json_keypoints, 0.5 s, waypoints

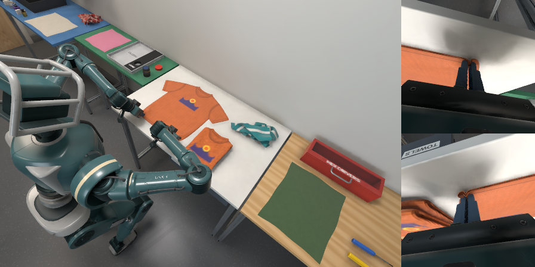R 453 -162 817, 52 0 -86, 0 100 1, 3. L 442 96 818, 50 -1 -87, 1 100 -1, 5. Base. Camera 6 -595 1690, 51 33 -80, 64 -77 9
{"right": {"points": [390.6, -162.7, 920.2, 452.5, -173.8, 817.3, 452.6, -150.7, 817.5]}, "left": {"points": [381.8, 97.3, 921.5, 442.1, 108.5, 817.5, 441.8, 83.4, 817.7]}, "base": [0.0, 0.0, 0.000]}

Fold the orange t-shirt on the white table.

{"right": {"points": [394.3, -162.4, 930.7, 455.4, -172.5, 827.4, 455.5, -152.5, 827.5]}, "left": {"points": [386.7, 97.0, 932.2, 445.7, 109.2, 827.7, 445.4, 82.7, 827.8]}}
